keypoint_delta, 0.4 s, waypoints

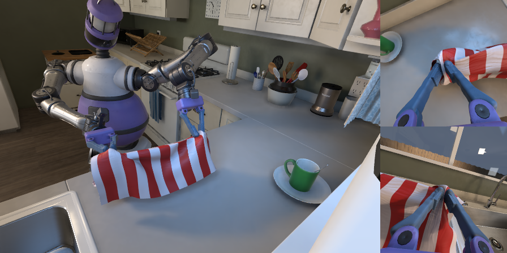R -208 368 494, 55 -16 -82, -83 0 -56, 3. L 52 365 610, 32 77 -54, -86 0 -51, 4. Camera 1471, 3 49 87, 100 -7 0

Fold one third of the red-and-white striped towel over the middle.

R498499498495499496502499501 L500499499499498498506498503
